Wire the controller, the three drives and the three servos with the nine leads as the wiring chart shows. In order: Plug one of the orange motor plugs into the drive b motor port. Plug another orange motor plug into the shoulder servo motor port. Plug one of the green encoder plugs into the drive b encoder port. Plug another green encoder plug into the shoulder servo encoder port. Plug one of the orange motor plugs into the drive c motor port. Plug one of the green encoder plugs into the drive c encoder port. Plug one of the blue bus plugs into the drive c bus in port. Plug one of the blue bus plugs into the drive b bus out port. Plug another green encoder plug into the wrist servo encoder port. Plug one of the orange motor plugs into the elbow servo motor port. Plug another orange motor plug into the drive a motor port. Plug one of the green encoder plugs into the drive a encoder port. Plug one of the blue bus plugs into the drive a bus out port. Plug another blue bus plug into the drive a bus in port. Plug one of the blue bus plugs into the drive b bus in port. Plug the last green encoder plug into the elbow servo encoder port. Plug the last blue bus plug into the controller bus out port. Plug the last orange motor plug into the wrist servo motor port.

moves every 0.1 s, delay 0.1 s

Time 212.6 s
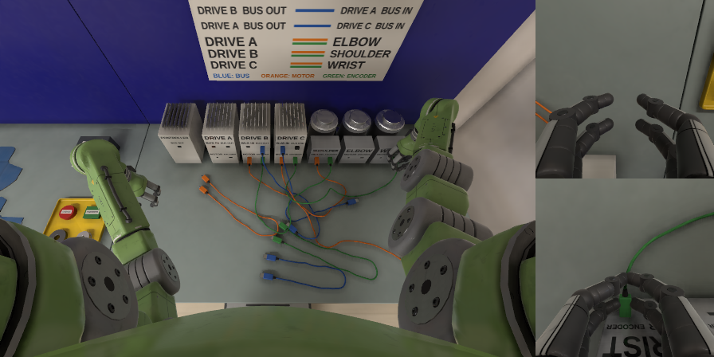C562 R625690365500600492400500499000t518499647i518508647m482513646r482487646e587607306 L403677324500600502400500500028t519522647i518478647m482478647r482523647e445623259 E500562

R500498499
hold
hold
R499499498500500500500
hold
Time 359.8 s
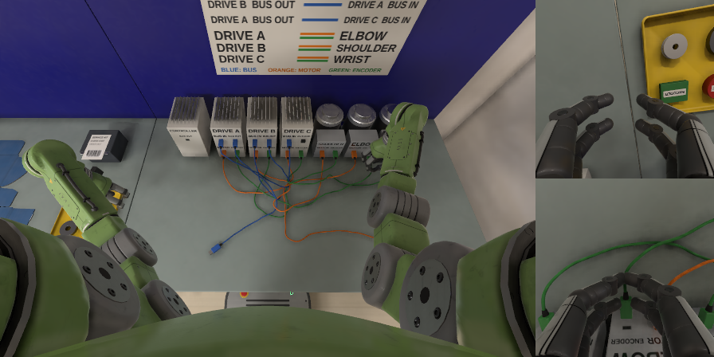C562 R600689363500600500400500501000t518496647i518505646m482514646r482488645e571620291 L377678323501600502402500518028t519522646i518478646m482477647r482522646e431623267 E500562

hold
R500499499
hold
hold
hold
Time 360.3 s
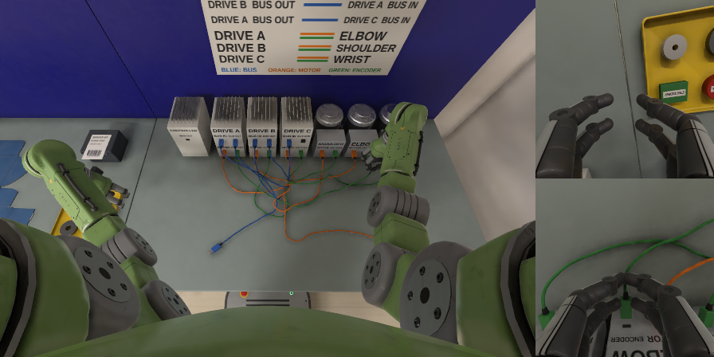C562 R600689364500600501400500501000t518496647i518505646m482514646r482488645e571621292 L377678323501600502402500518028t519522646i518478646m482477647r482522646e431623267 E500562

R499499499
hold
hold
hold
R501500504497500500500
R501499508495500500500
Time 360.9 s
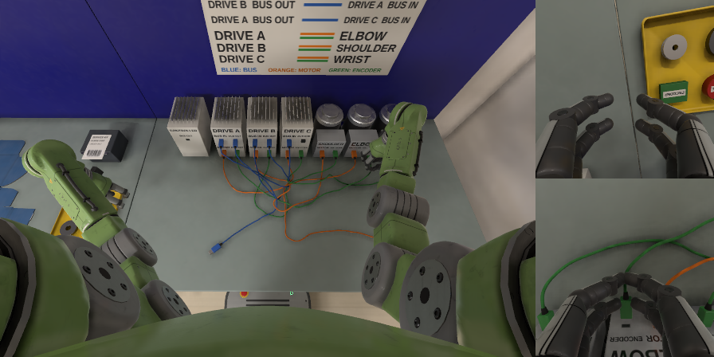C562 R600689364500600501400500501000t518496647i518505646m482514646r482488645e571621292 L377678323501600502402500518028t519522646i518478646m482477647r482522646e431623267 E500562

R501499510
R500501508499500500500
R500501505
R500501503
R500500502
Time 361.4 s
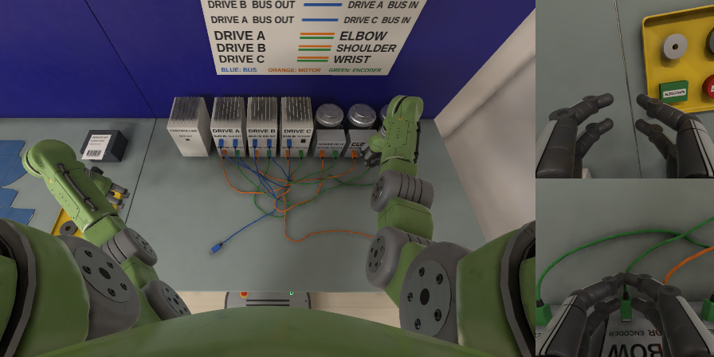C562 R600689368500600496400500501000t518496647i518505646m482514646r482488645e573616299 L377678323501600502402500518028t519522646i518478646m482477647r482522646e431623267 E500562

R501499503
R501499503
R500498504
R500498504
R500498505
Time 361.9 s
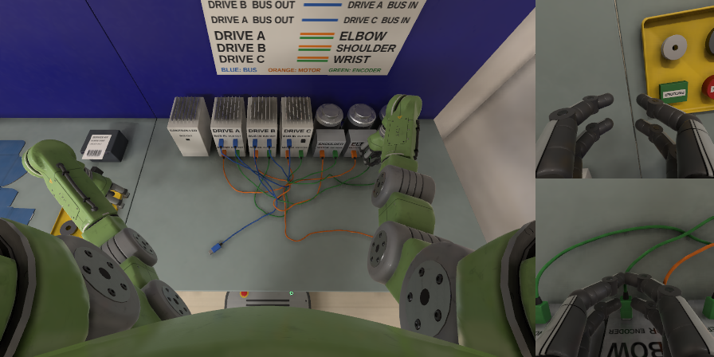C562 R600690370500600496400500501000t518496647i518505646m482514646r482488645e573615302 L377678324501600502402500518028t519522646i518478646m482477647r482522646e431623268 E500562

R500499506
R500499507
R500498508
R501498509
hold
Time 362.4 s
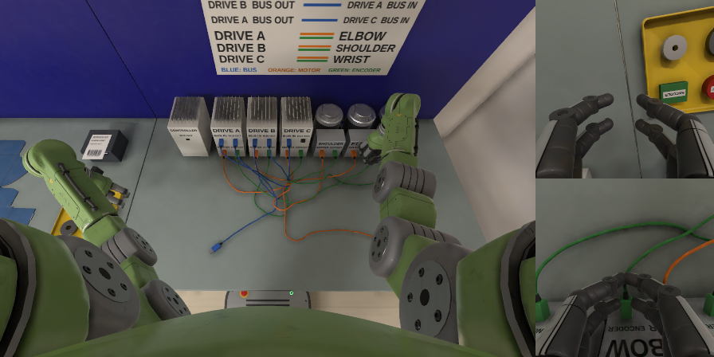C562 R600690372500600495400500501000t518496647i518505646m482514646r482488645e574613304 L377678324501600502402500518028t519522646i518478646m482477647r482522646e431623268 E500562

R500497505
R500496501
R500496498
R500497498
hold
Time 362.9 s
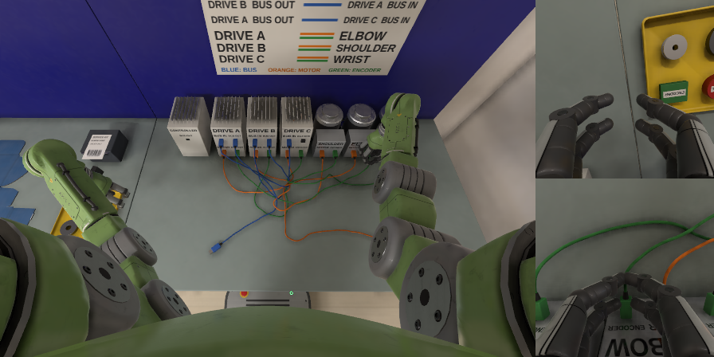C562 R600690372500600496400500501000t518496647i518505646m482514646r482488646e573614303 L377678324501600502402500518028t519522646i518478646m482477647r482522646e430623268 E500562

hold
Rt500532477m500458471r500541471
Rt500522485i500470478m500467481r500531481
Rt500500496i500495494m500489495r500509495
Rt500484499i500515500m500506500r500492500
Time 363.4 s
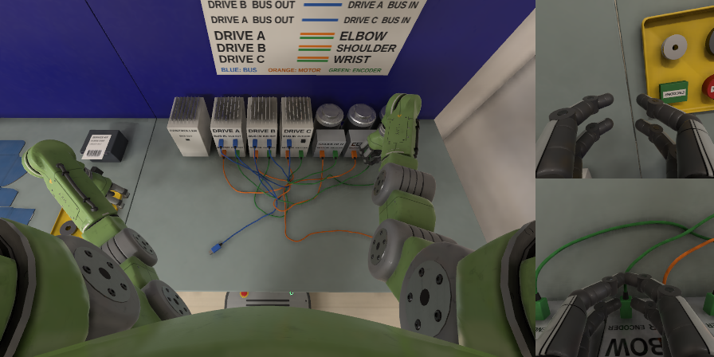C562 R600690371500600496400500501000t518496647i518505646m482514646r482488646e573614302 L377678323501600502402500518028t519522646i518478646m482477647r482522646e431623267 E500562

Rt500483501i500519502m500509501r500490501
Rt500486501i500521502m500509500r500489501
Rt500494501i500511502m500506501r500493502
Ri500503500m500502500r500498500
R500499498i500498500r500501500 L501497499
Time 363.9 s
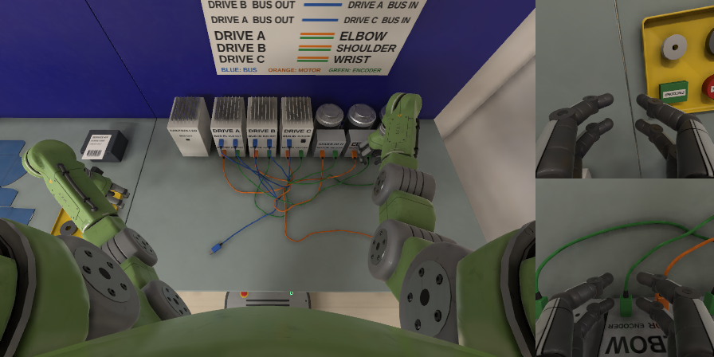C562 R600689371500600496400500501029t518478646i518524646m482523646r482477647e573614302 L377678323501600502402500518028t519522646i518478646m482477647r482522646e431623267 E500562

R500492495i500498500m500499500 L501486498
R500483489 L501473498
R500477474 L501469497
R500475460 L502474496
R501477452500500500500 L501485497
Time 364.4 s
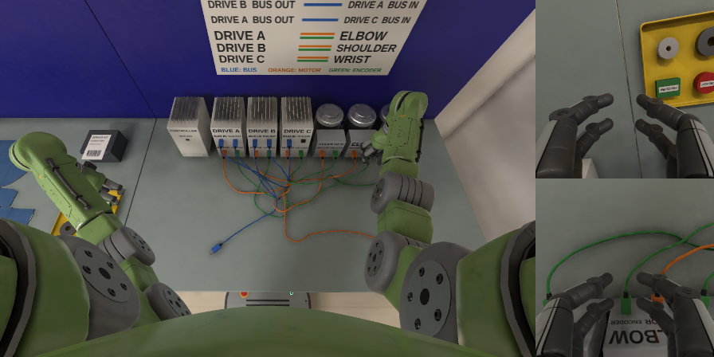C562 R600683366500600497400500500028t518478647i518523647m482522647r482478647e572616295 L378669323500600502402500518028t519522646i518478646m482477647r482522646e431619266 E500562

R501479450501500500500
R501481449501500501500 L500499500
R501481449501500501500
R501481450501500501500
R501482452
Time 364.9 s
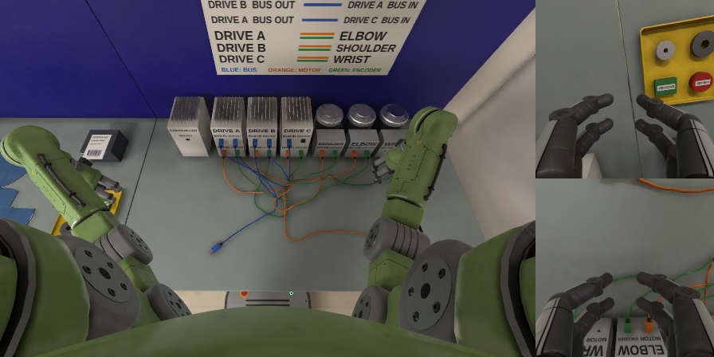C562 R600672343500600501400500500028t518478647i518522647m482522647r482478647e566622272 L378665323501600502402500518028t519522646i518478646m482477647r482522646e431617268 E500562

R501487464500500500500e490491475 Le500501500
R501492478e494492486 Le500502500
R501497490
R501500497
hold
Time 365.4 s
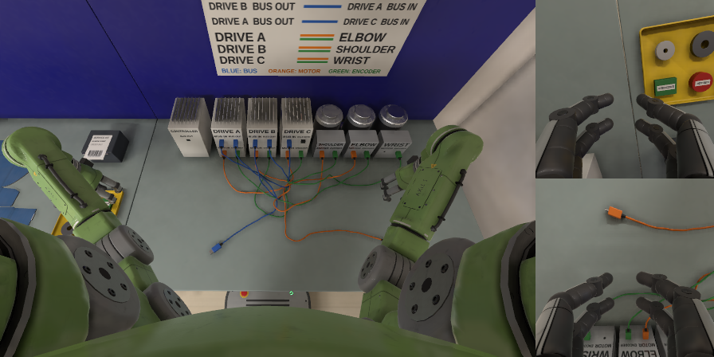C562 R601666325500600503400500500028t518478647i518522647m482522647r482478647e561621260 L378666323501600502402501518028t519522646i518478646m482477647r482522646e431619268 E500562

hold
hold
hold
R500500497 L500499498
L500499498
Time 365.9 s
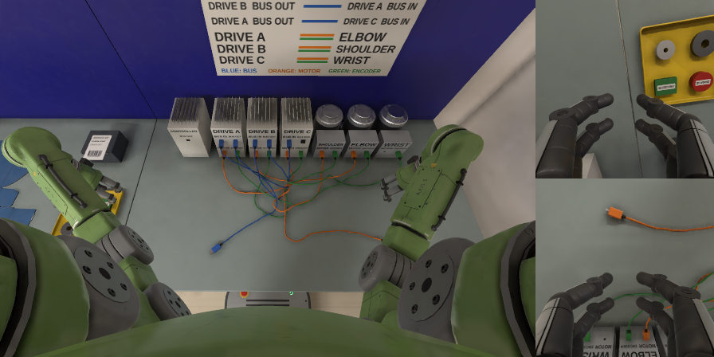C562 R601666324500600502400500500028t518478647i518522647m482522647r482478647e561621259 L378666323501600502402500518028t519522646i518478646m482477647r482522646e430619268 E500562

hold
R500499499
hold
hold
B496501500
B487504500
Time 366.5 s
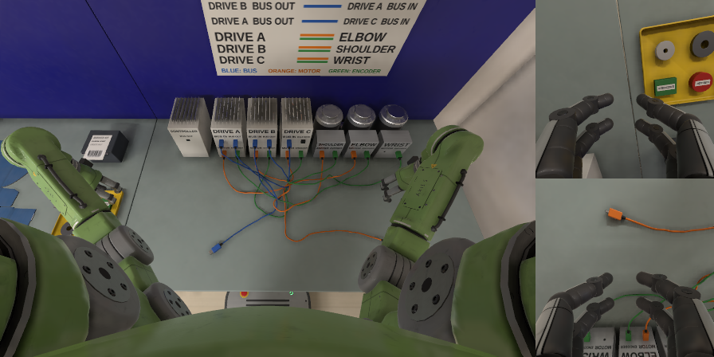C562 R601666324500600502400500500028t518478647i518522647m482522647r482478647e561621259 L378666323501600502402500518028t519522646i518478646m482477647r482522646e431619268 E500562

B474508500
B461513500
B451516500
B445518500
B444518501
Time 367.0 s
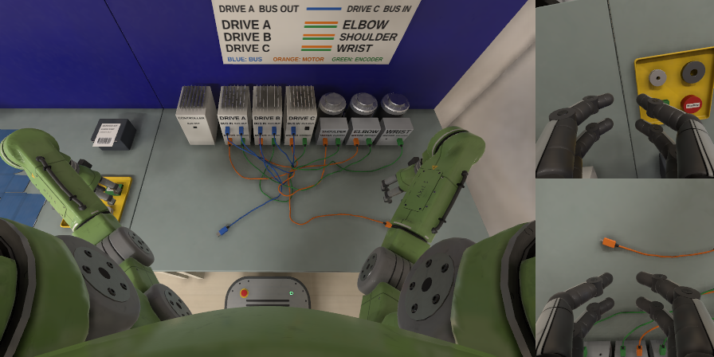C562 R601666322500600502400500500028t518478647i518522647m482522647r482478647e561620260 L378666321501600502402500518028t519522646i518478646m482477647r482522646e431619268 E500562

B447517501
B453515500
B463512500
B476508500
B490503500
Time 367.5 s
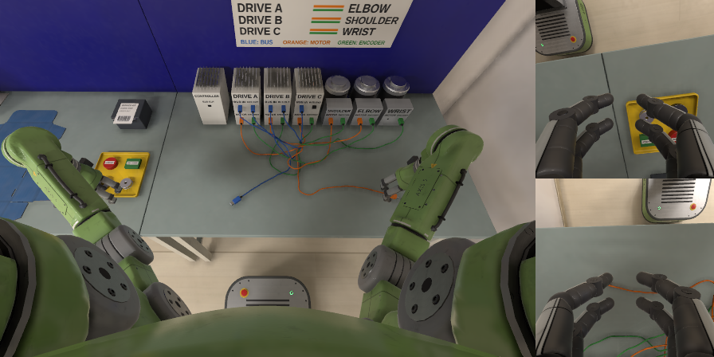C562 R601666325500600503400500500028t518478647i518522647m482522647r482478647e562621262 L378666324501600503402501518028t519522646i518478646m482477647r482522646e432619271 E500562

hold
hold
hold
hold
hold
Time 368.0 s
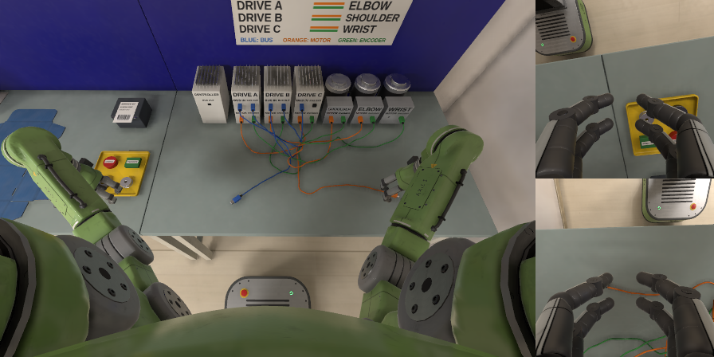C562 R600666323500600502400500500028t518478647i518522647m482522647r482478647e560621258 L378666322501600502402500518028t519522646i518478646m482477647r482522646e430619266 E500562

hold
hold
hold
hold
L503502514500495500500
